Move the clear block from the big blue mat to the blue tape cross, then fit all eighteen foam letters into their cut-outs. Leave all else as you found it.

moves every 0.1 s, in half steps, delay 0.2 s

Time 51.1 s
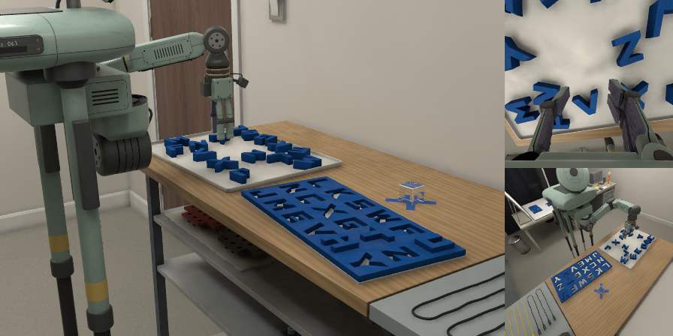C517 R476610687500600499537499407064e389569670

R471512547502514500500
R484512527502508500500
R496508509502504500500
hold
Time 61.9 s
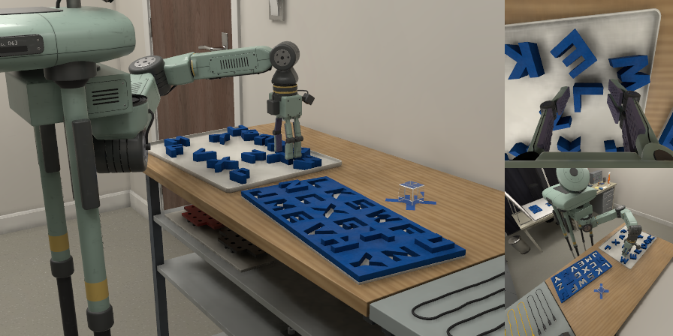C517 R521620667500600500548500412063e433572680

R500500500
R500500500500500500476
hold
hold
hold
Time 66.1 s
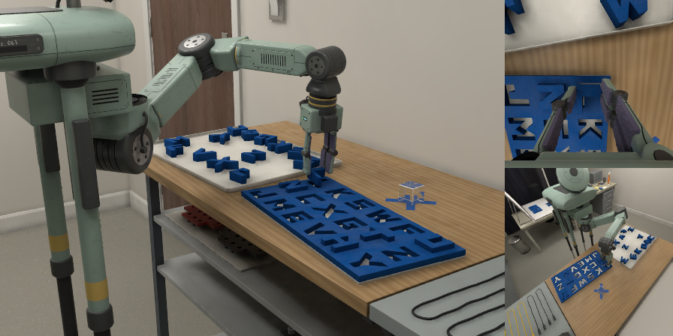C517 R537615617494599512591500542040e468557664

R500506500
R500506500
R500506498500500498500
R501504494
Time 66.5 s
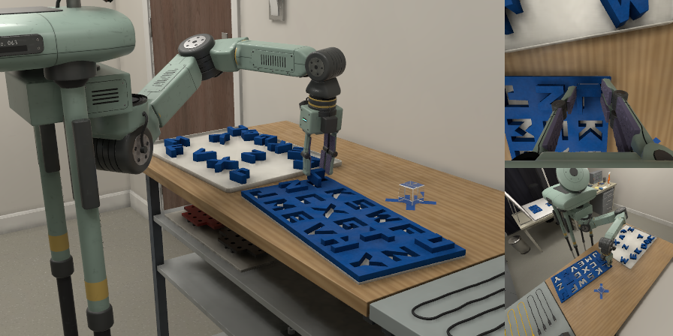C517 R537616617494599512591500542040e468557664

R503502495496500499500
R500504500491500496500
R499508504485500493500
R497508505483500492500
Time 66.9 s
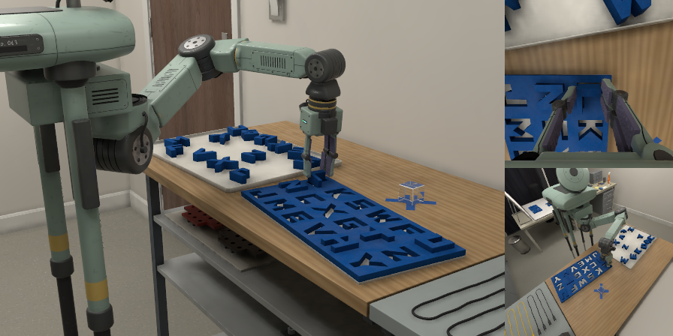C517 R537617617495599510591500542040e468558664

R497508505487500495500
R499510504
R500510502498500500500
R500510500
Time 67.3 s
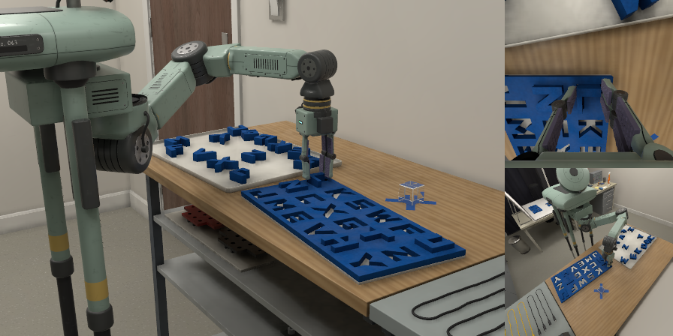C517 R537619618500600500591500542040e463562669

R500508500500500500519
R500506500
hold
hold
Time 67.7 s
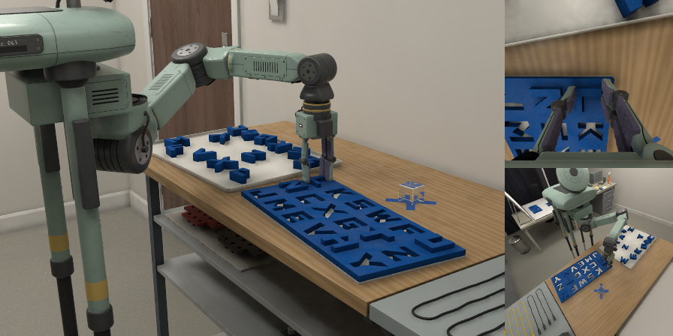C517 R537621618500600500591500542041e463563669

hold
hold
hold
hold
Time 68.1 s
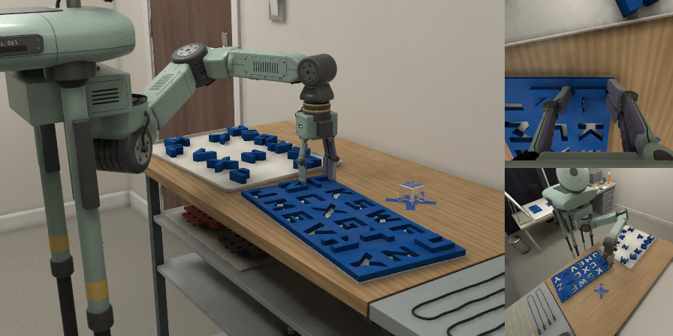C517 R537621618500600500591500542059e463563669

hold
R500486500
R500474500500502500500
R495470503500508500500
R490472508500518500494
R477472521500532500500
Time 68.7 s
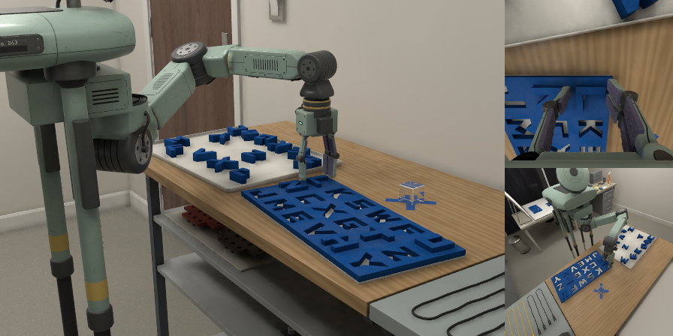C517 R537618618500600500591500541059e462562669

R460472532500546500500e460516522
R443478545500558500500
R433486555500566500500
R427494562500570502500
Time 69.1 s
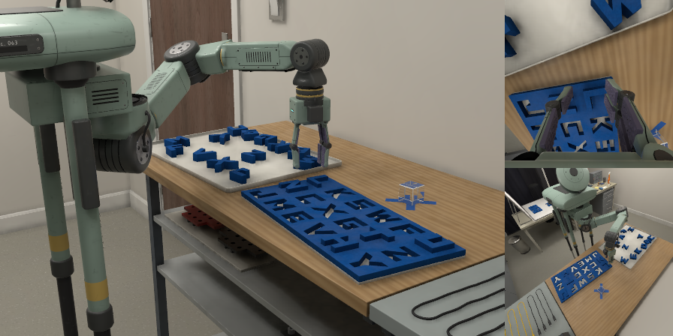C517 R532612622500600500598500520053e457563672

R425498561500572502500e409516523
R423500561500572502500e404510516
R425500559502570500500e402502507
R424502563502572500500e398498500
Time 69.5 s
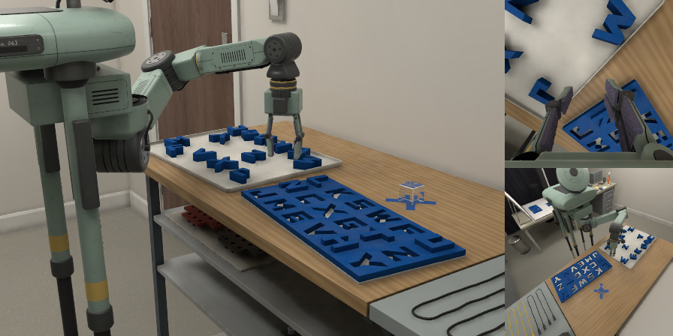C517 R517610634501600499595499469053e439569678

R425500561500572502500e403498493
R425500559500572502500e403498487
R425500561500572502500e404498481
R425500559502572502500e409500478
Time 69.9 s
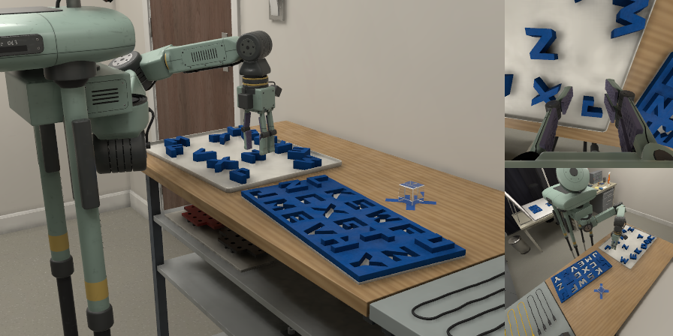C517 R500610647501600500567499426053e418569678

R427500560502570500500e412496470
R427500562500570500500e412488462
R423500561500572502500e417490459
R425500559500572502500e428502464
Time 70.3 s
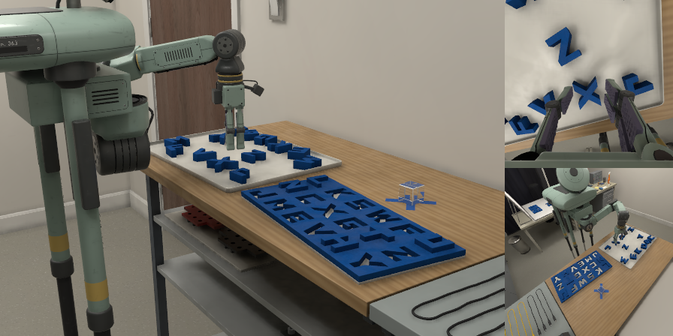C517 R485610660501600500520500402053e397569673

R427500560502572500500e433500460
R425500561502572500500e438496457
R425500559500572500500e444498459
R427502560500572502500e451496460
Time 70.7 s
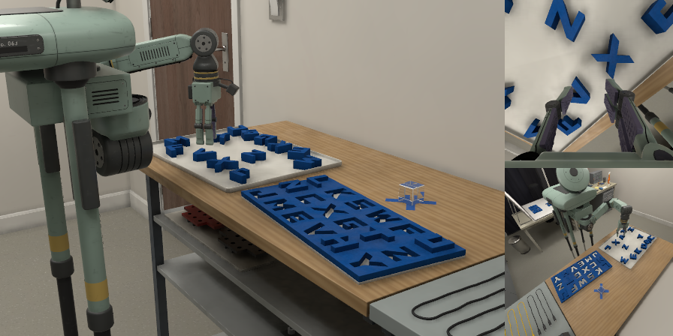C517 R468610673500600500468500405053e380569665

R430504558502570502500e458508468
R437506552502560500500e466502470
R452510539500548500500e475500476
R470512524500532500500e485504486
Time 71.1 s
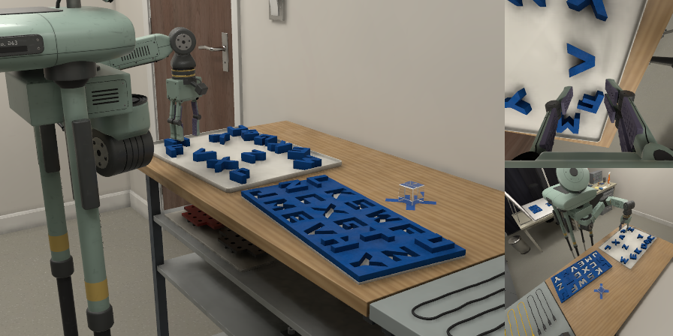C517 R454610685500600500429500430053e370570657

R484512515502520500500
R492508507
hold
R500500498500500502500
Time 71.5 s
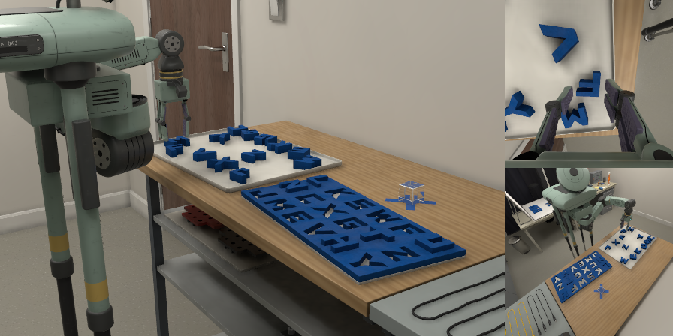C517 R445613692500600500410500456053e366571653

hold
R502502500
R500520500
R500540500
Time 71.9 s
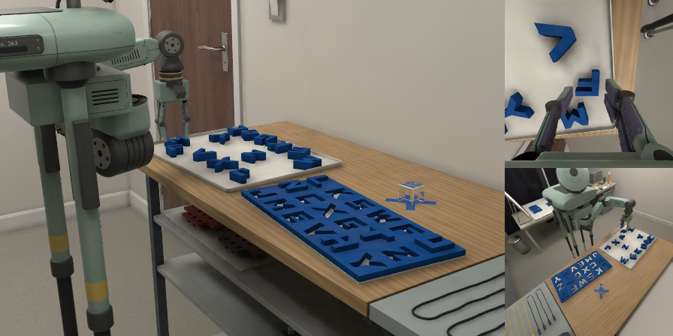C517 R445613692499600500410499457053e366571653

R500540500
R500526500500502498500
R500512500
R500504500500500500500
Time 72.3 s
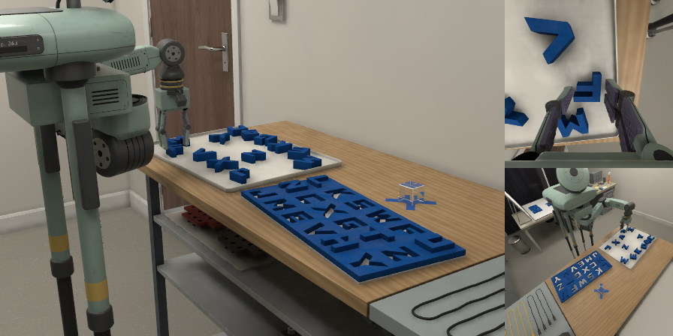C517 R445619692499600500410499457053e365574654

hold
R500500500500500500477
hold
hold
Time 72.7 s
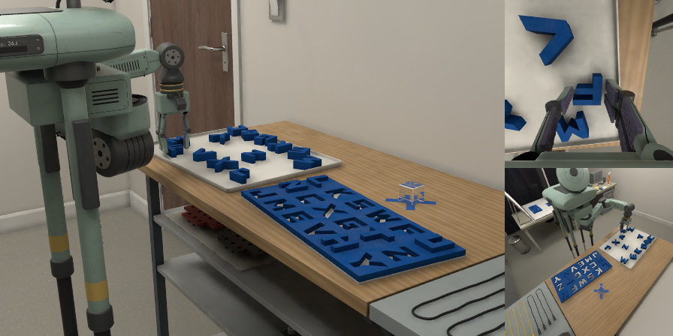C517 R445621692500600500409500458053e364575654

hold
hold
hold
hold
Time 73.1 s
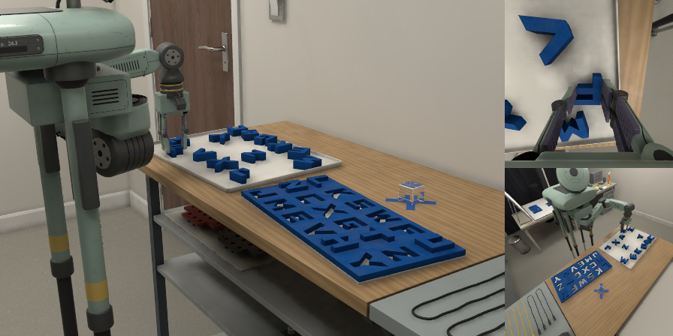C517 R445621692500600500409500458039e364575654

hold
hold
R500498500
R500492500
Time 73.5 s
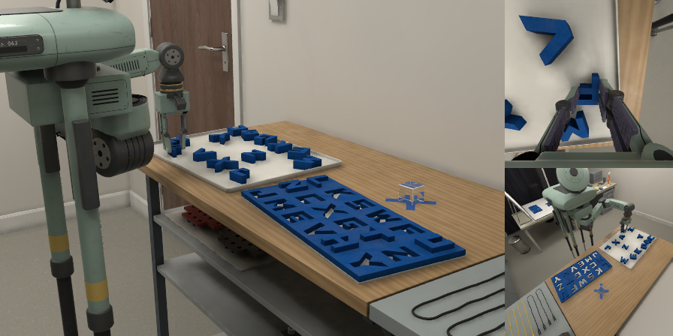C517 R445621692500600500409500458032e364575654

R500478500
R500468500
R500468500
R500476500
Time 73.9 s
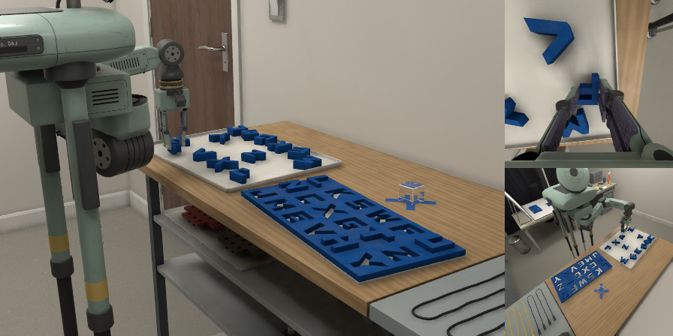C517 R445618692500600500409500458031e365574654

R502484500
hold
R500500500
hold
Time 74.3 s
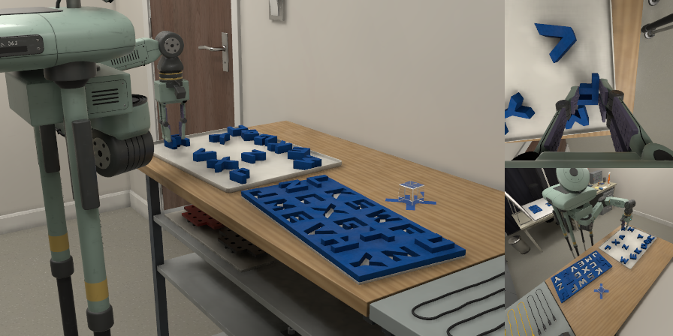C517 R445613692500600500409500458031e365572654

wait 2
R508494490500504500500
R519486478500508500500
R536484459502512498500
R552488440502518498500
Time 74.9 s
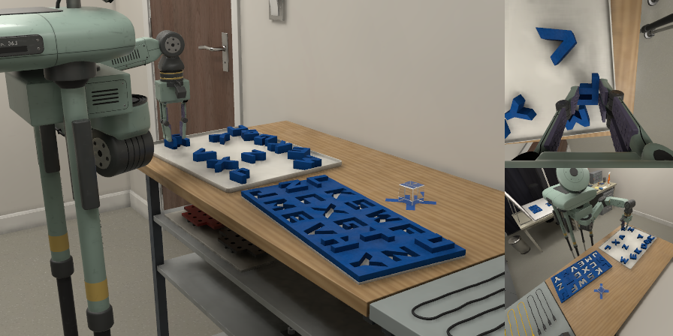C517 R446613691500600500409500459031e366571654

R567494421500524498500
R577498413500526498500
R582500406500528498500e550476532
R583500404500530498500
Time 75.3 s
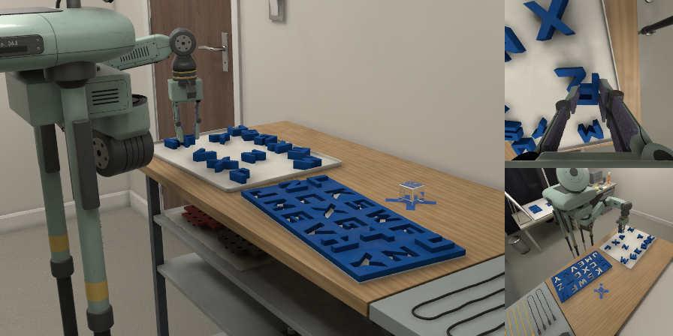C517 R458610677501600501404501473031e370569657

R583500402500530498500
R583500402498530498500
R583500404499530496500
R585500402501530496500e613494546
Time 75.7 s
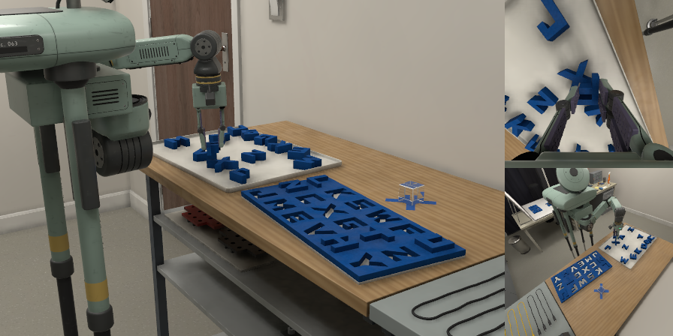C517 R473610659502600502400502492031e383563664

R585500402500528498500e626496542
R585500402500528498500e640504535
R580500407500528498500e640506523
R581500405501530496500e638494504
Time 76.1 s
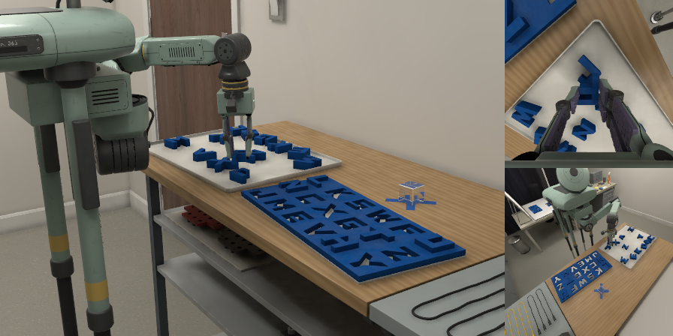C517 R491610638504600503401503513031e407560673

R583500404501530496500e646506496
R583500404502528498500e649512484
R585500404502528498500
R582500406503528497500
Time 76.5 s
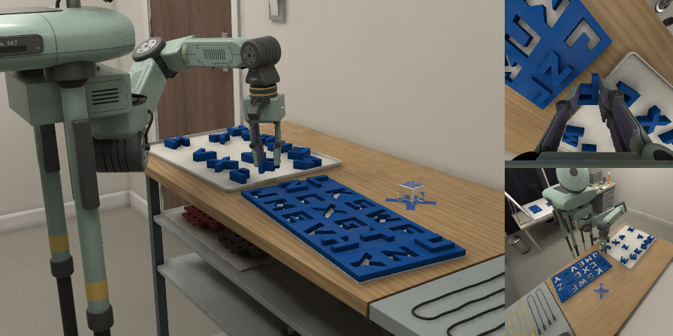C517 R508610618505600503406504534031e438560675

R583498404501530496500e625500444
R584500406501530496500e626526442
R585502404500528498500e618522432
R583502404502528498500e604508421
